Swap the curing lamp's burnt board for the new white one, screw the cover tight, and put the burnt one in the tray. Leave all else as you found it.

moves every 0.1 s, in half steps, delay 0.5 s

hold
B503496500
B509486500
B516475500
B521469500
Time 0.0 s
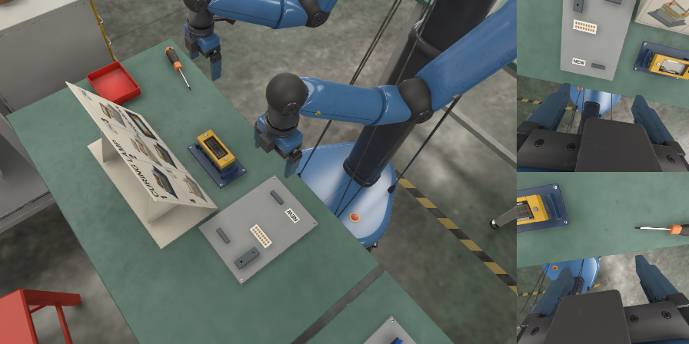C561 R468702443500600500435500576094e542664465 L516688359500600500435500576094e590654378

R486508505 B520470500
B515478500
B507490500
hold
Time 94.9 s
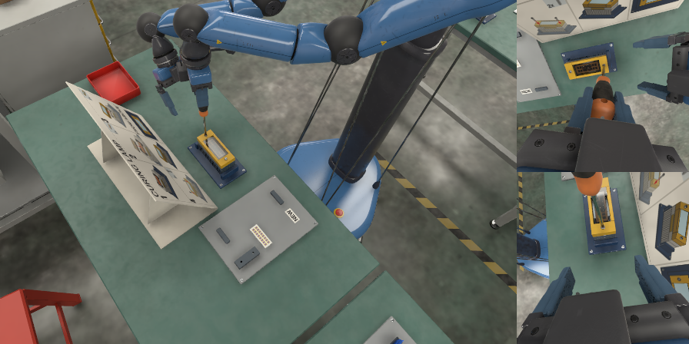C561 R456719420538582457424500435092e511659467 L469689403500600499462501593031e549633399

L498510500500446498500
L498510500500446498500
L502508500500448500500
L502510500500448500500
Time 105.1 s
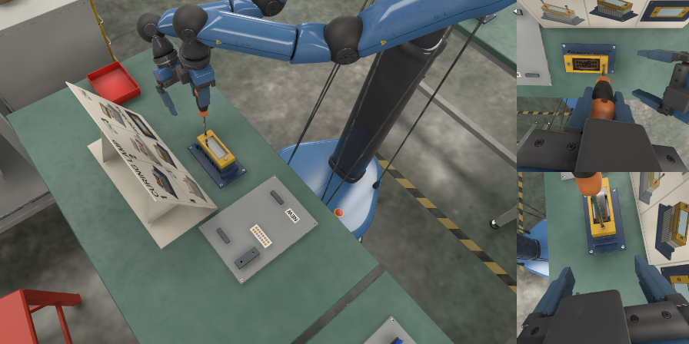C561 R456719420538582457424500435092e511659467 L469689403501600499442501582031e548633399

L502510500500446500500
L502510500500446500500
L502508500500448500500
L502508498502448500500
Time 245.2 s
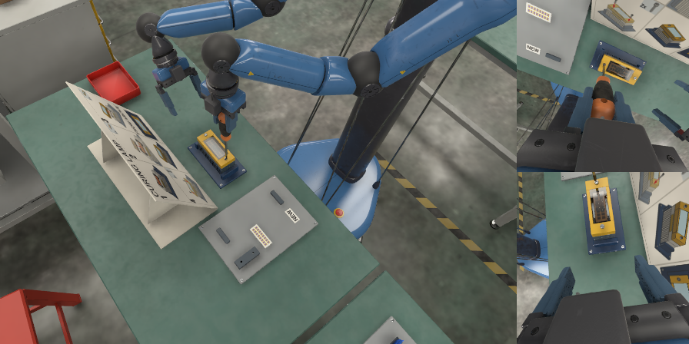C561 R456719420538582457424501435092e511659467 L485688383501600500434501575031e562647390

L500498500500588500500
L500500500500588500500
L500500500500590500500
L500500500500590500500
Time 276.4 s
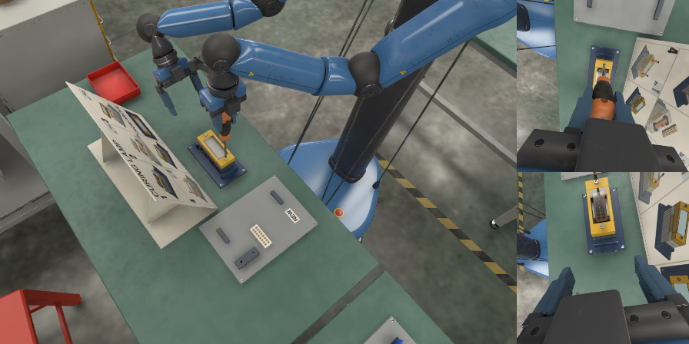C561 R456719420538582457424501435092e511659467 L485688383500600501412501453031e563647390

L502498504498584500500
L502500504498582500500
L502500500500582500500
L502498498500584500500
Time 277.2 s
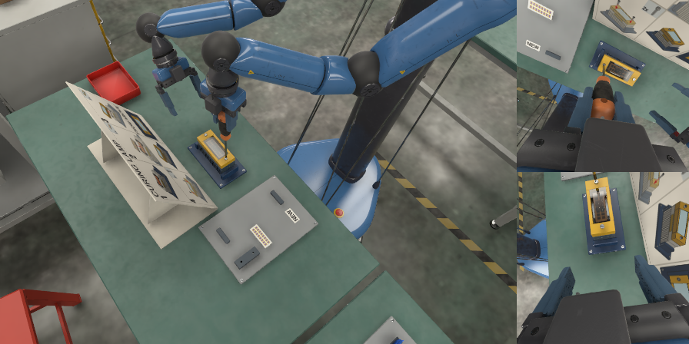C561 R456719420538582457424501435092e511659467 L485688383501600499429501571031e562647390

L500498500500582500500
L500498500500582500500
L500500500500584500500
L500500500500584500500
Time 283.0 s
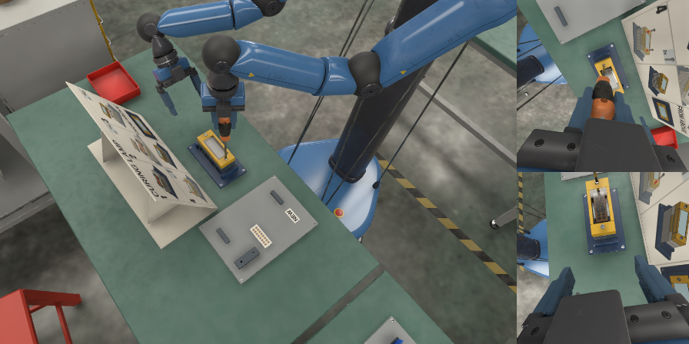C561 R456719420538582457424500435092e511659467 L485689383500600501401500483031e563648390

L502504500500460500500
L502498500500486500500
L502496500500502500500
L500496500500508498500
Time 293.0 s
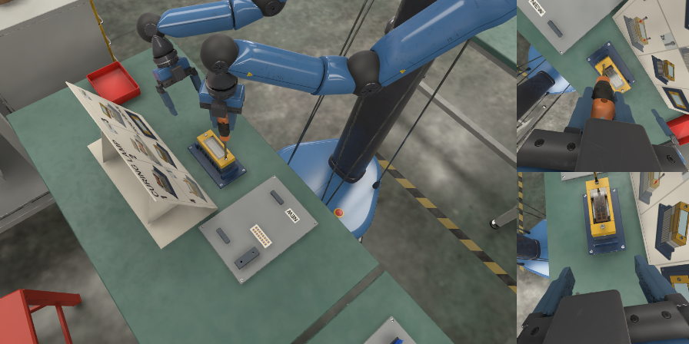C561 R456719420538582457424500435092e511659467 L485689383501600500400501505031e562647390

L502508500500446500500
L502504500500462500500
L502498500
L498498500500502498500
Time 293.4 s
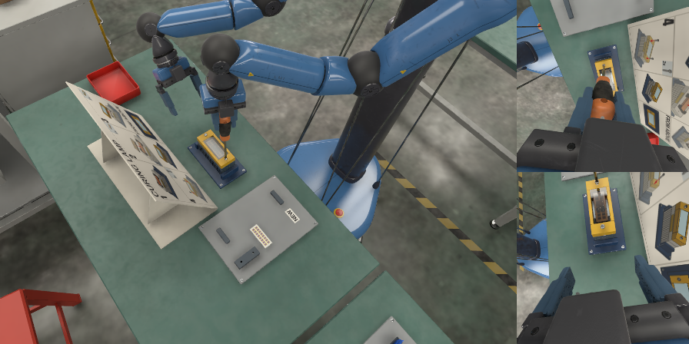C561 R456719420538582457424500435092e511659467 L485689383501600501406501466031e562647390

L498498500500508498500
L502496500500508500500
hold
L502494500
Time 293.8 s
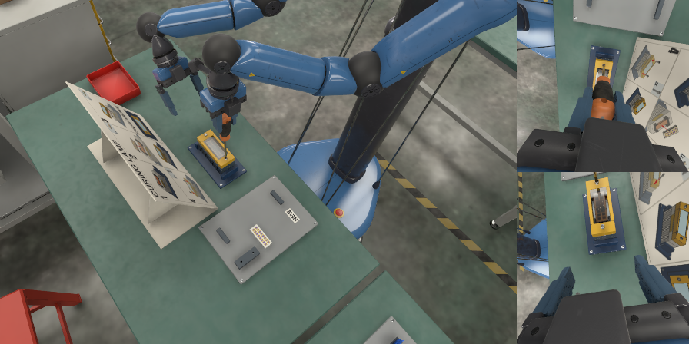C561 R456719420538582457424500435092e511659467 L485689383500600501422500438031e563648390

L500494500
L500494500
hold
hold
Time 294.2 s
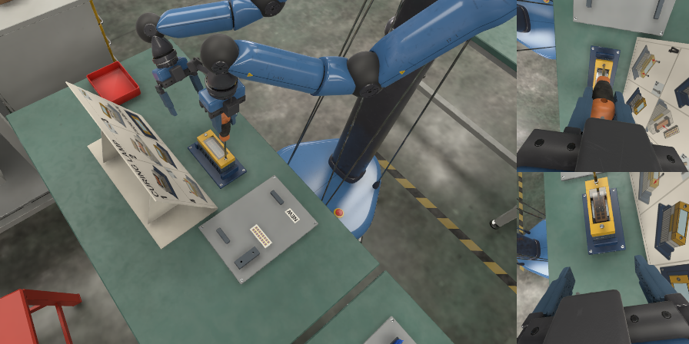C561 R456719420538582457424501435092e511659467 L485688383500600501419501442031e563648390

hold
hold
L500498500
hold
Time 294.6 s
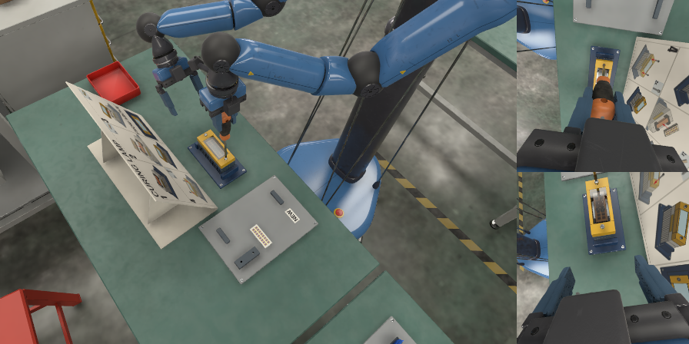C561 R456719420538582457424501435092e511659467 L485687383500600501419501442031e562647390

hold
L500500500500520500500
L500500500500554500500
L502498500500576500500
L502498500500582500500
L502500500500582500500
L500500500500582500500
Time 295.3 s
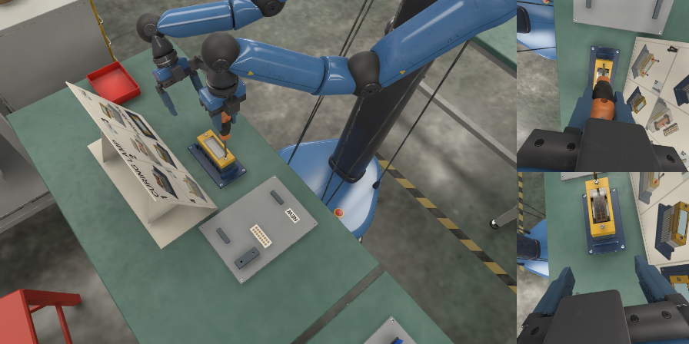C561 R456719420538582457424501435092e511659467 L485687383501600501418501443031e562647390

L500498500500584500500
L500498500500584500500
L502498500500582500500
L502498500500582500500
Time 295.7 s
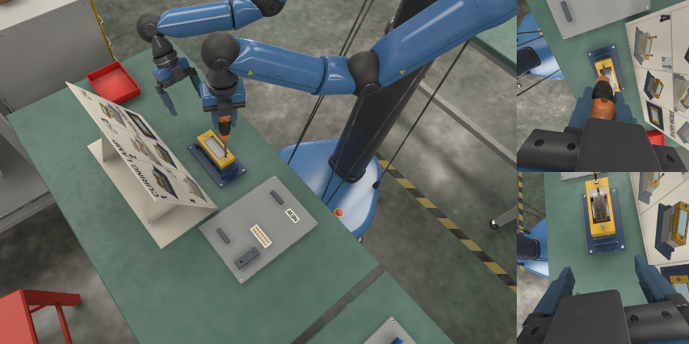C561 R456719420538582457424501435092e511659467 L485687383501600500400501497031e562647390

L500498500500584500500
L500500500500584500500
L500500500500584500500
L502498502498584500500
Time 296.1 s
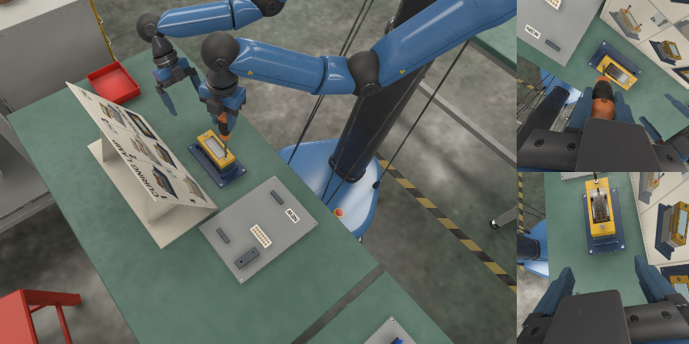C561 R456719420538582457424501435092e511659467 L485687383501600500418501557031e562647390

L500498502498584500500
L500498500500582500500
L500498500500582500500
L500498500500584500500
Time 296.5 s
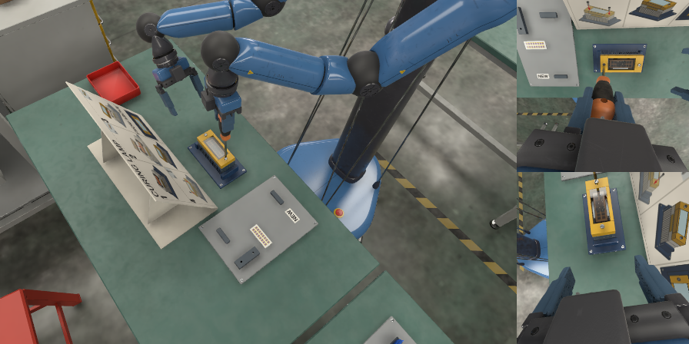C561 R456719420538582457424501435092e511659467 L485687383501600499468501595031e562647390

L500500500500584500500
L500500500500584500500
L500500500500564500500
L500498500500530500500
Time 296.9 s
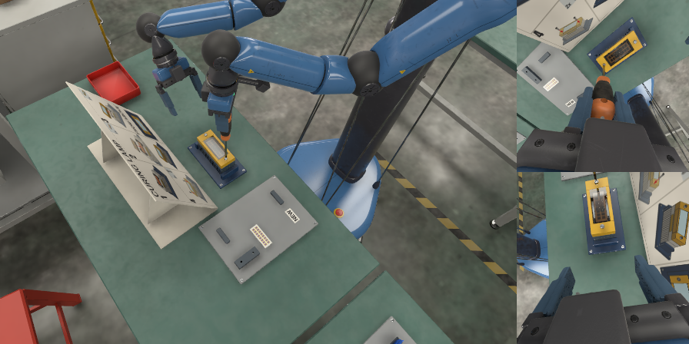C561 R456719420538582457424501435092e511659467 L485687383500600499531501595031e563648390

hold
hold
hold
hold
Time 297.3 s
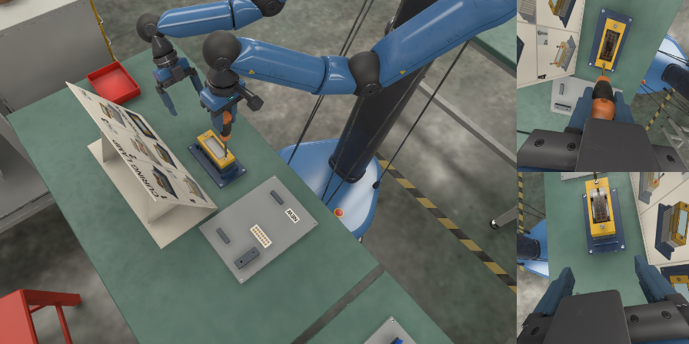C561 R456719420538582457424501435092e511659467 L485687383499600499581501558031e563648390

L500500500
L500502500
L502504500
L502504500
L500504500
L500504500
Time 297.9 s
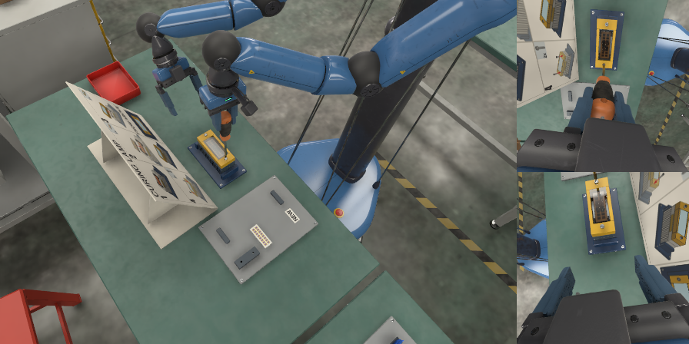C561 R456719420538582457424501435092e511659467 L485687383499600499585501553031e563648390

L500506500
hold
hold
hold
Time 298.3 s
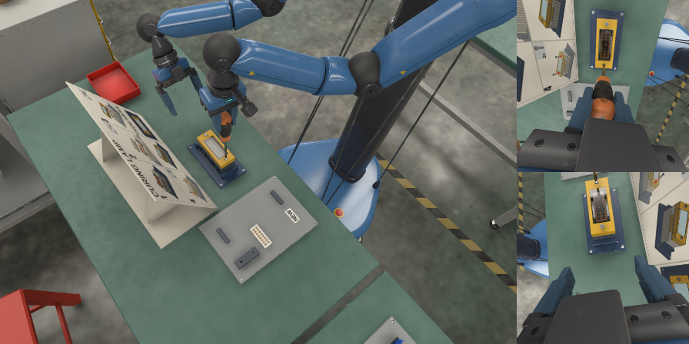C561 R456719420538582457424501435092e511659467 L485688383499600499585501553031e563648390

hold
hold
L502506500
hold
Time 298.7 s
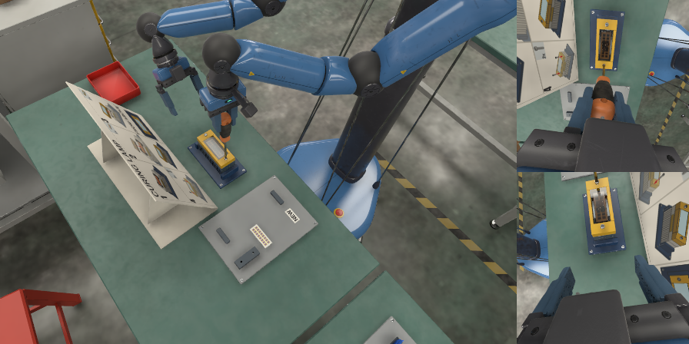C561 R456719420538582457424500435092e511659467 L485689383499600499585501553031e563648390

hold
L500508500
L502508500500488500500
L502508500500468500500
L502508500500452500500
L502508500500448500500
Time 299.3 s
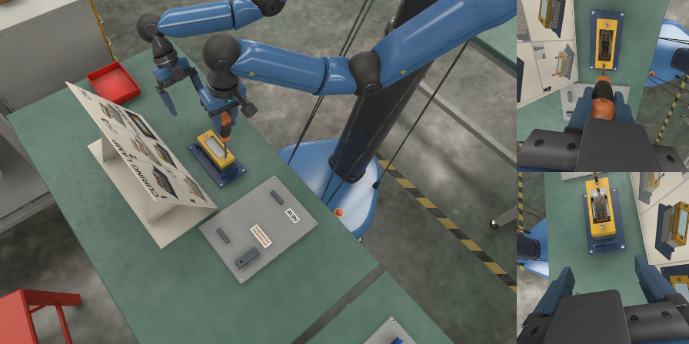C561 R456719420538582457424500435092e511659467 L485689383499600499585501553031e563648390

L502508500500448500500
L498508500500446498500
L498510500500446498500
L502508500500448500500
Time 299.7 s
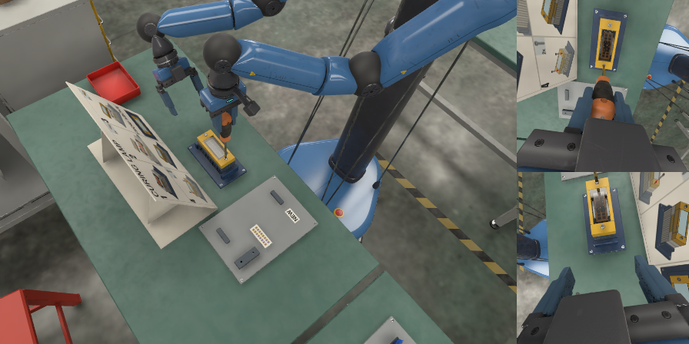C561 R456719420538582457424500435092e511659467 L485689383499600499575501566031e563648390

L504508500500448502500
L500510500500446500500
L502510500500446500500
L502508500500448500500
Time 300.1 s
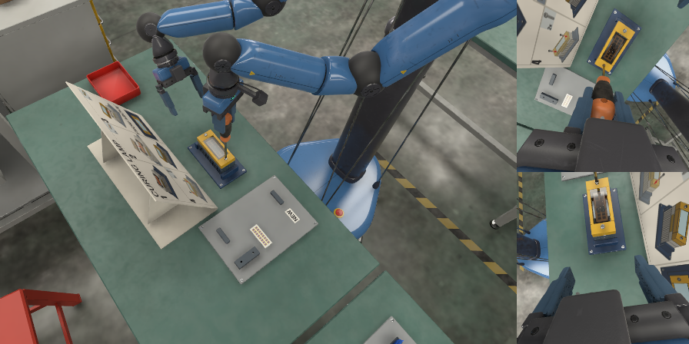C561 R456719420538582457424500435092e511659467 L485689383500600499543501590031e562647390

L502508500500448500500
L502510498502446500500
L502510498502446500500
L502510502500448500500
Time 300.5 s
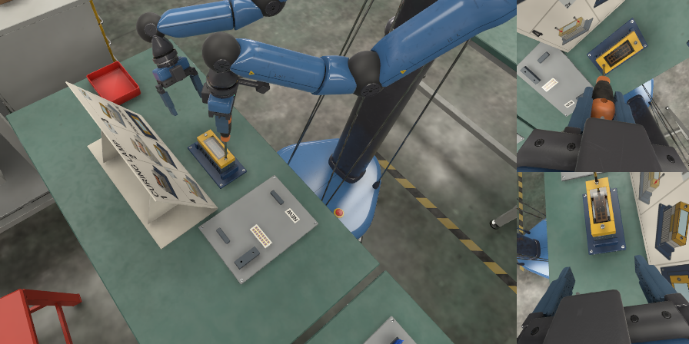C561 R457718420538582457424500435092e511659467 L485689383500600499505501600031e562647390

L502508500500448500500
L502508502500448500500
L498510502500446498500
L498510502500446498500
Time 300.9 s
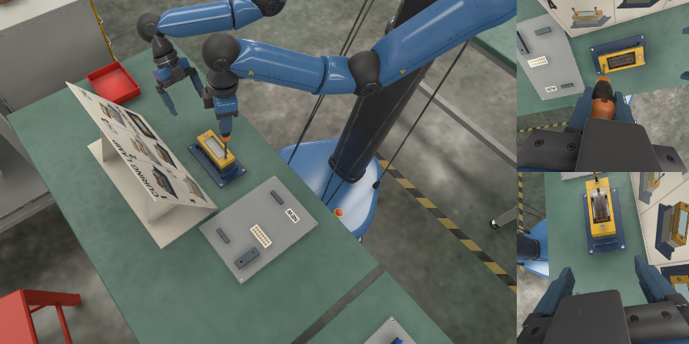C561 R456719420538582457424500435092e511659467 L485689383500600499465501594031e562647390

L502510498502448500500
L504508498502448502500
L500510500500446500500
L502510502500446500500
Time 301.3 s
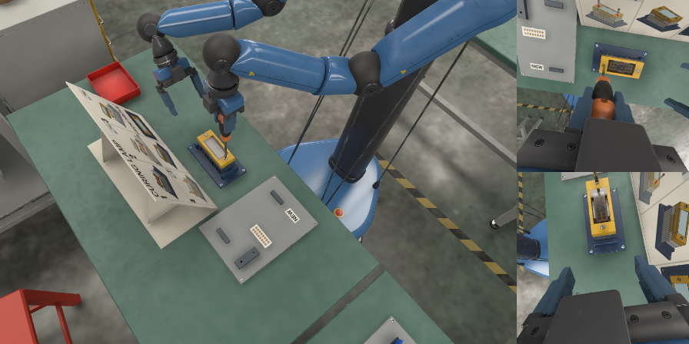C561 R456719420538582457424500435092e511659467 L485689383500600499432501573031e562647390

L502510500500448500500
L502508498502448500500
L502510498502446500500
L502510500500446500500
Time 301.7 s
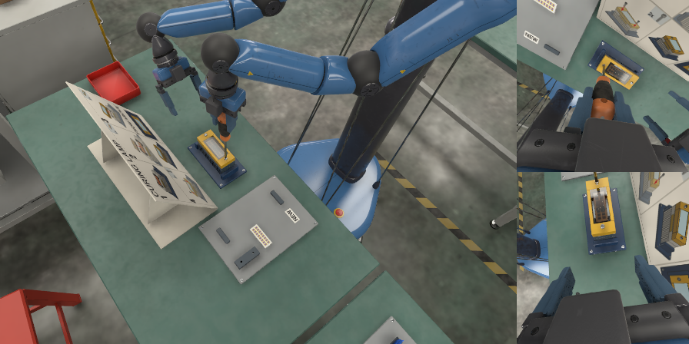C561 R456719420538582457424500435092e511659467 L485689383501600500409501541031e562647390

L502510500500448500500
L502510500500448500500
L502508502500446500500
L498510500500446498500
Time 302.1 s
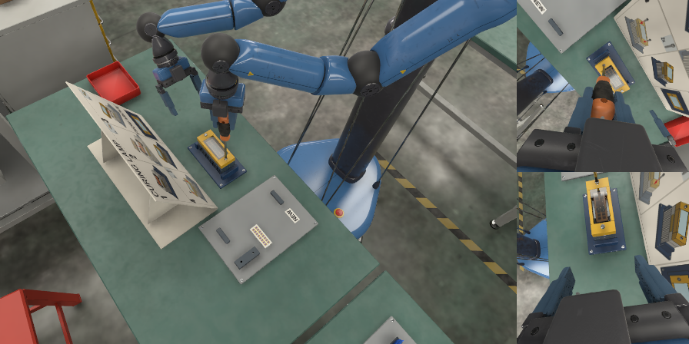C561 R456719420538582457424500435092e511659467 L485689383501600501400501502031e562647390

L498504500500462498500
L502498500500486500500
L502496500500504500500
L502498500500508500500
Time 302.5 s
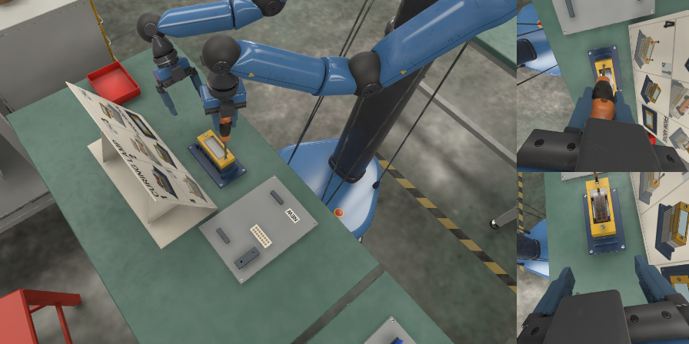C561 R456719420538582457424500435092e511659467 L485689383500600501407500462031e563648390

L502496500500506500500
L502494500
L500494500
L500494500
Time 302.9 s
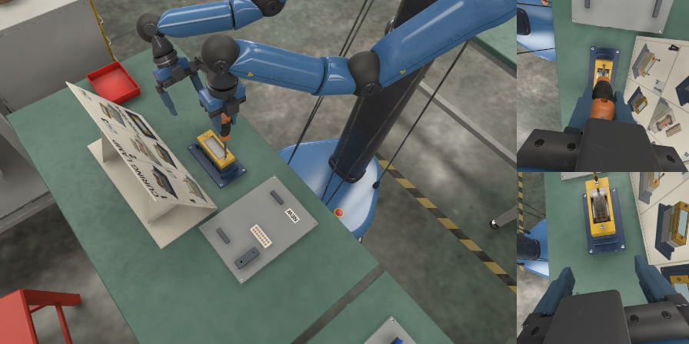C561 R456719420538582457424501435092e511659467 L485689383500600501417501444031e563648390

hold
hold
hold
L500498500
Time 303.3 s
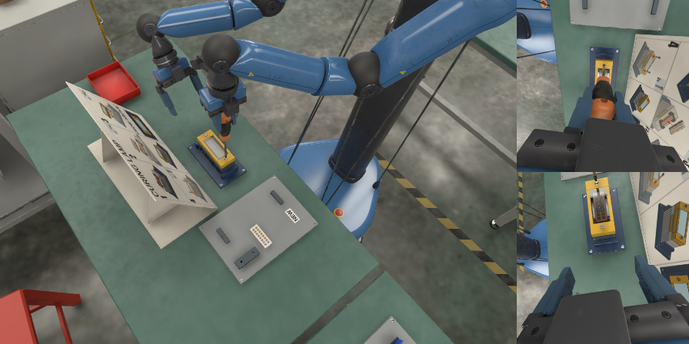C561 R456719420538582457424500435092e511659467 L485688383501600501415501447031e562647390

hold
hold
hold
L500500500500520500500
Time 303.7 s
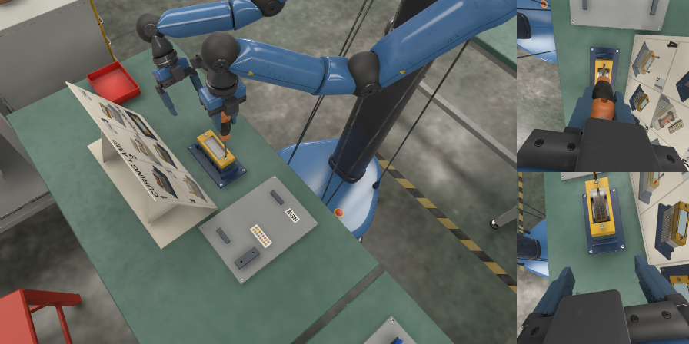C561 R456719420538582457424501435092e511659467 L485687383501600501415501447031e562647390

L502500500500554500500
L502498500500576500500
L502498502500582500500
L500498502500582500500
L500500500500582500500
L500500500500584500500
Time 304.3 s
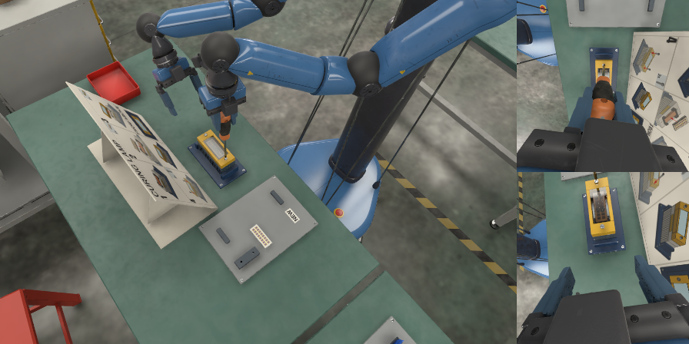C561 R456719420538582457424501435092e511659467 L485687383501600501406501465031e562647390

L502500500500584500500
L502498500500584500500
L502498498500584500500
L500498500500582500500
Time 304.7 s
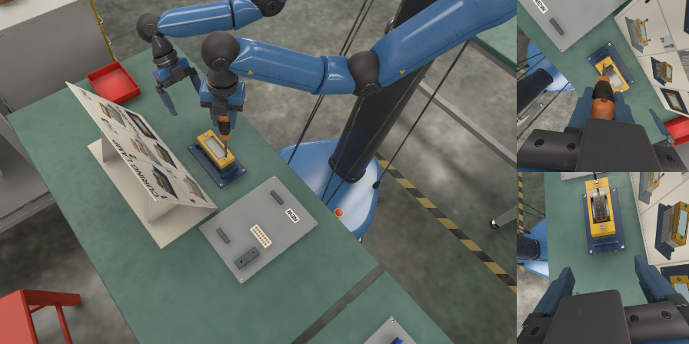C561 R456719420538582457424501435092e511659467 L485687383501600500404501527031e562647390

L500500500500582500500
L500500500500584500500
L502498502498584500500
L500498502498584500500
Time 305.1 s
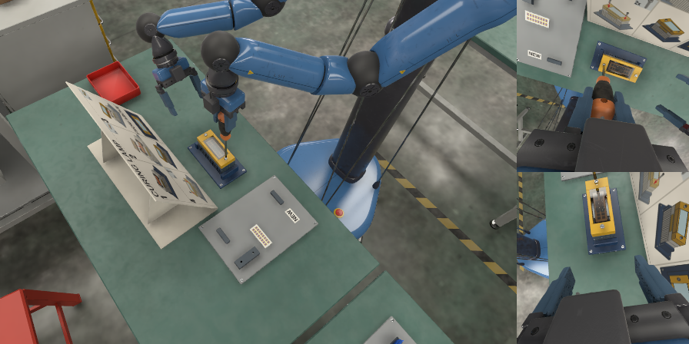C561 R456719420538582457424501435092e511659467 L485687383501600500439501579031e562647390

L500498500500584500500
L500498500500582500500
L500500500500582500500
L500500500500584500500
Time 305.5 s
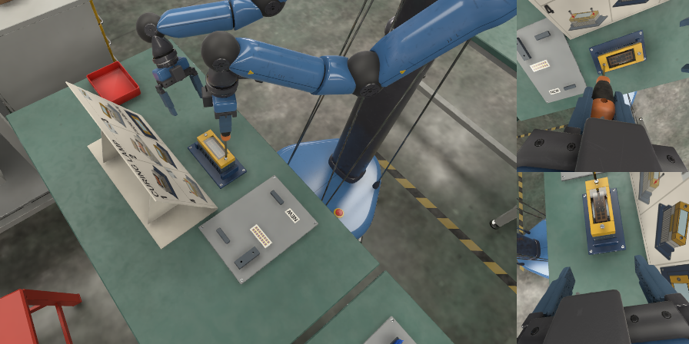C561 R456719420538582457424501435092e511659467 L485687383500600499499501600031e563647390

L500498500500584500500
L500498500500564500500
L500498500500530500500
hold
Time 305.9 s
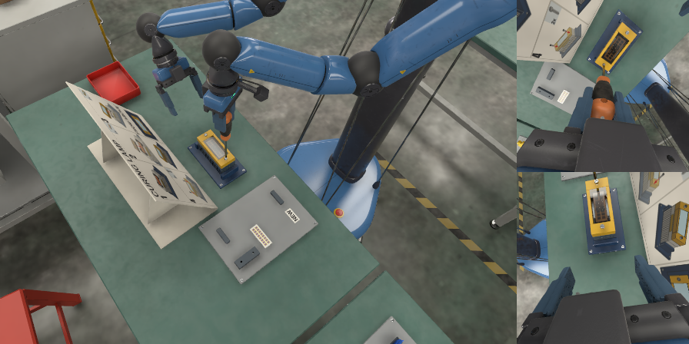C561 R456719420538582457424501435092e511659467 L485687383500600499559501581031e563648390

hold
L502500500
hold
hold
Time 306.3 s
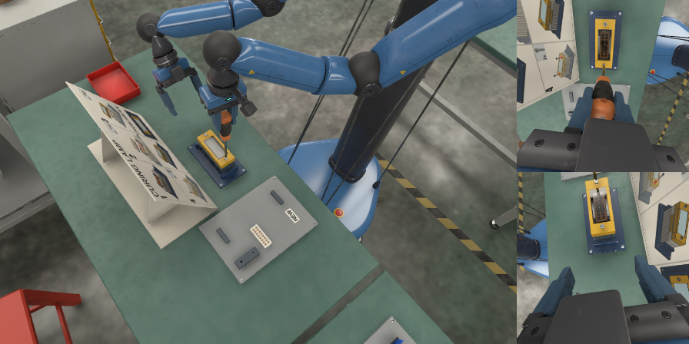C561 R456719420538582457424501435092e511659467 L485687383499600499588501547031e563648390

L500498500
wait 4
L498498502
hold
L500498500
hold
hold
hold
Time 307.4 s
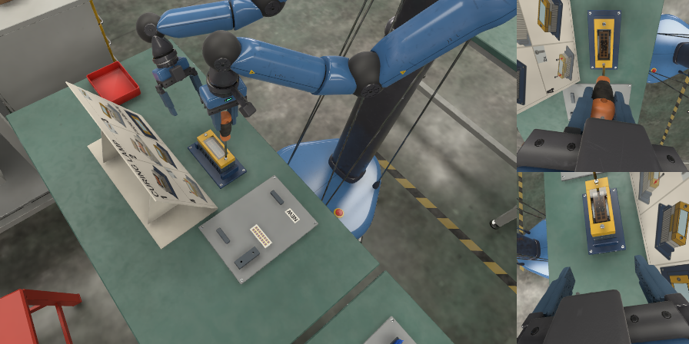C561 R456719420538582457424501435092e511659467 L485687383499600499588501547031e563648390

hold
L500500500
L500502500
L502504500
L502506500
L500504500
L500504500
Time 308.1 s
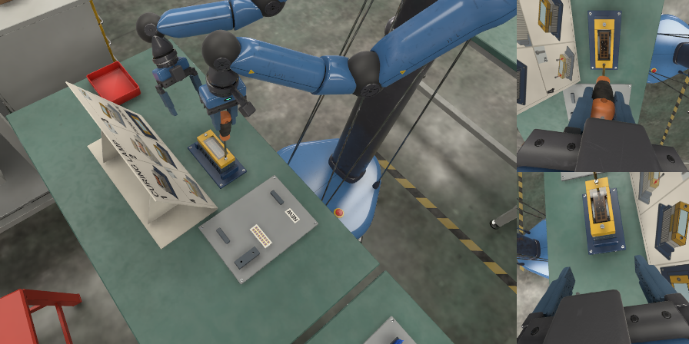C561 R456719420538582457424501435092e511659467 L485687383499600499588501547031e563648390

L502504500
hold
hold
L500506500
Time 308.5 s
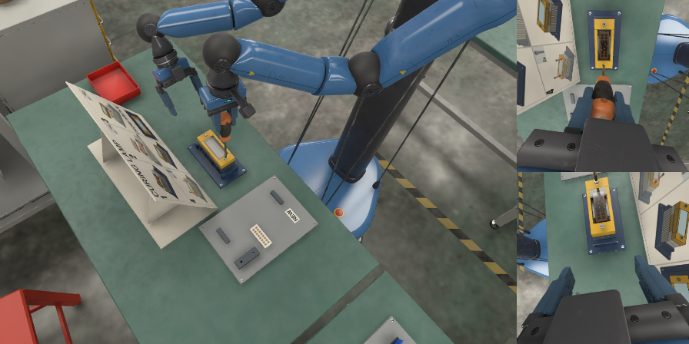C561 R456719420538582457424501435092e511659467 L485688383499600499588501547031e563648390

hold
hold
hold
hold
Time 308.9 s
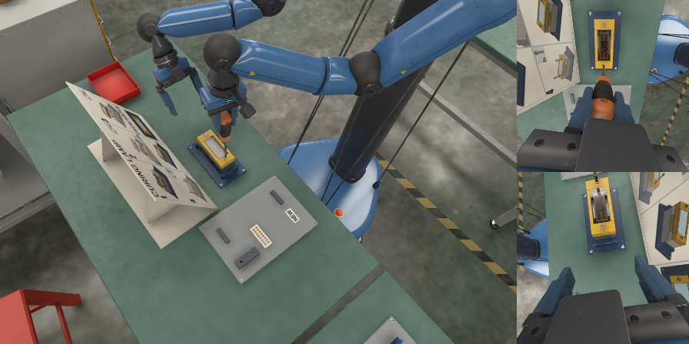C561 R456719420538582457424500435092e511659467 L485688383499600499588501547031e563648390

L502506500
L502508500
L502508500500490500500
L502508500500468500500
L502508500500452500500
L502508500500448500500
L498508500500448498500
L498510502500446498500
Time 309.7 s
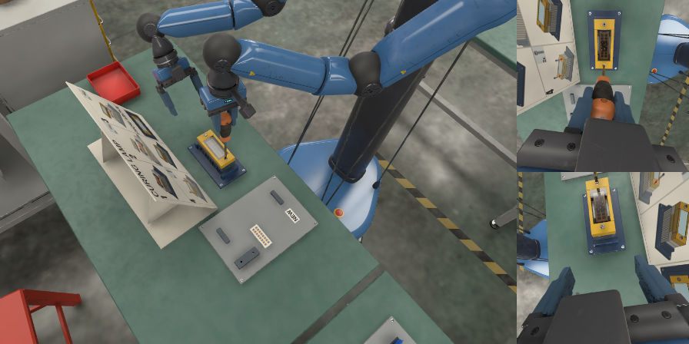C561 R456719420538582457424500435092e511659467 L485689383499600499588501548031e563648390

L502508502500446500500
L502508498502448500500
L502510498502448500500
L502510500500446500500
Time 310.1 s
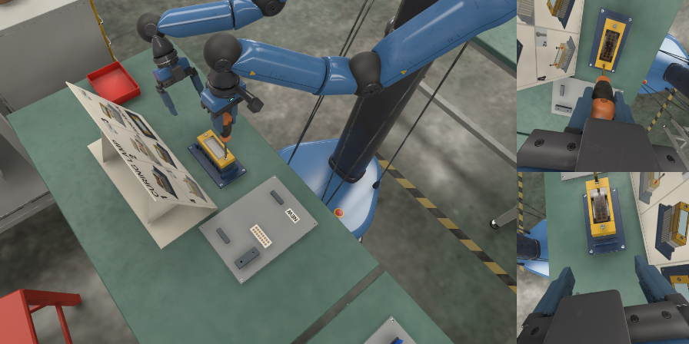C561 R456719420538582457424500435092e511659467 L485689383499600499566502575031e563648390

L502508500500446500500
L502508502500448500500
L502510502500448500500
L502510498502448500500
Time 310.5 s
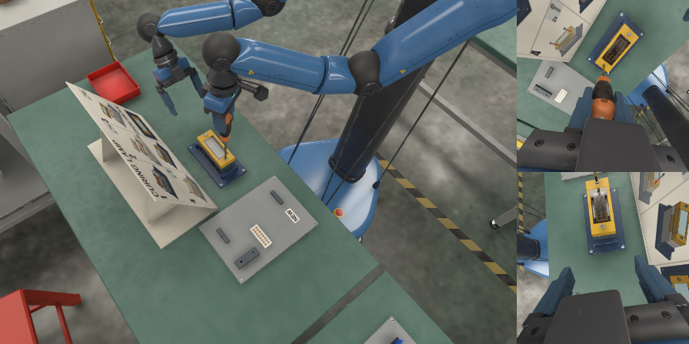C561 R456719420538582457424500435092e511659467 L485689383500600499531501595031e562647390

L502508498502446500500
L502508502500446500500
L502510502500448500500
L502510498502448500500
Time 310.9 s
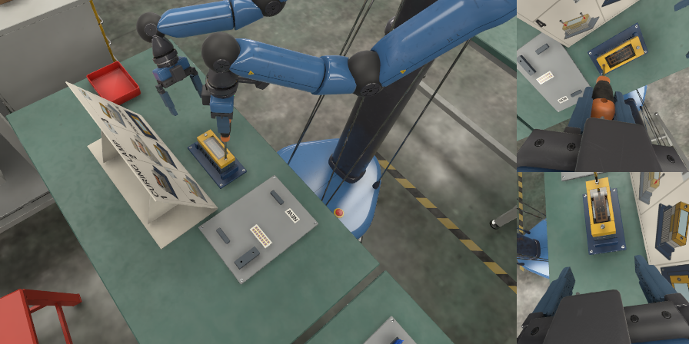C561 R456719420538582457424500435092e511659467 L485689383500600498492502600031e562647391

L502510498502446500500
L498508502500446498500
L498508502500448498500
L502510502500448500500
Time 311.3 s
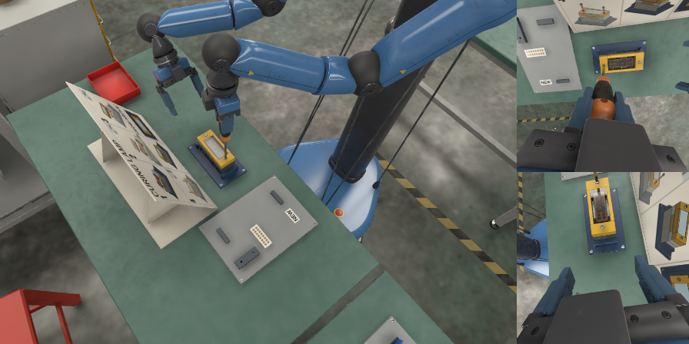C561 R456719420538582457424500435092e511659467 L485689383500600499453501588031e562647390

L504510498502446502500
L502510498502446500500
L502508502500448500500
L502508502500448500500
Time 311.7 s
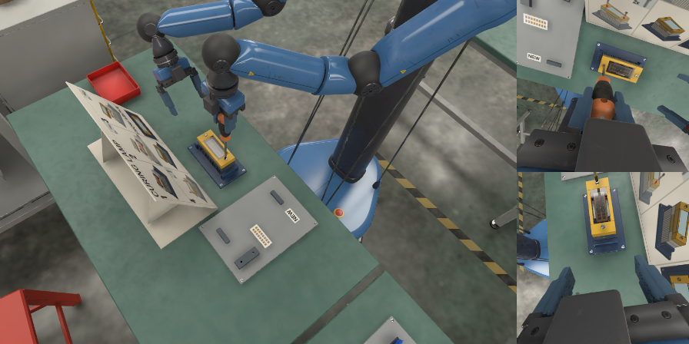C561 R457719420538582457424500435092e511659467 L485689383501600499422502563031e562647390

L502510498502448500500
L502510498502448500500
L502510502500446500500
L500510502500446498500
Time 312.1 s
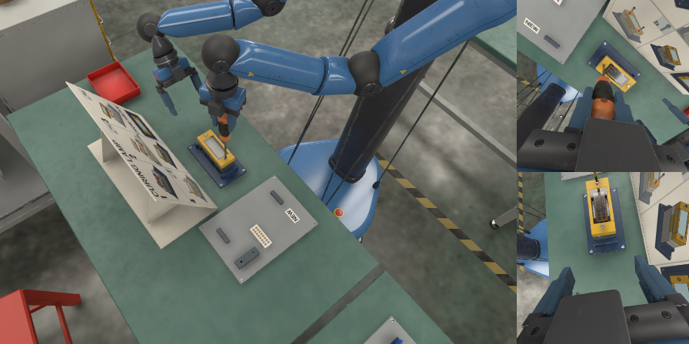C561 R457718420538582457424500435092e511659467 L485689383501600500404501528031e562647390

L498508502500448498500
L502508502500448500500
L502504500500460500500
L502500498502486500500
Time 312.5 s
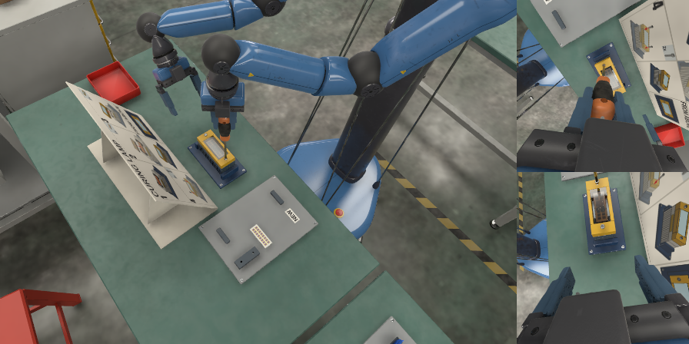C561 R456719420538582457424500435092e511659467 L485689383500600501401500488031e563647390

L502498498502504500500
L502498500500508500500
L502496500500506500500
hold
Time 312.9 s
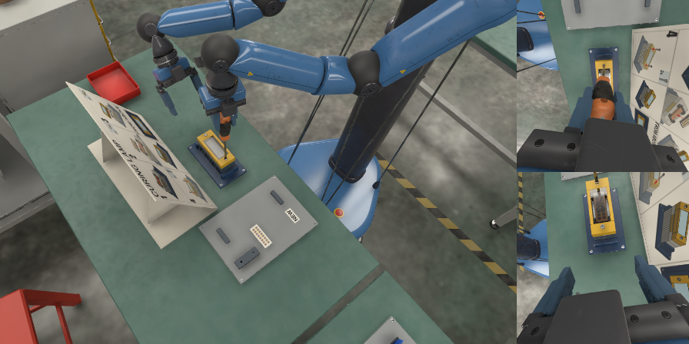C561 R456719420538582457424500435092e511659467 L485689383500600500412501452031e562647390

L500494500
L500494500
L500494500
hold
